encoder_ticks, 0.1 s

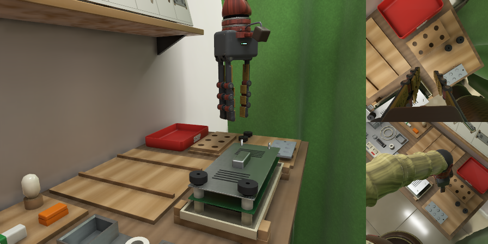R joints 37 16 34 91 -1 40 35, 476 -334 941, -1 0 -100, -94 -33 1, 38. Torso joints 255. Camera 705 249 1056, -16 -96 -22, -98 18 -3
2466,2230,2434,3078,2041,2501,2442,38,255

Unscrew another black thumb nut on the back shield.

2401,2225,2436,3084,2043,2496,2784,38,255
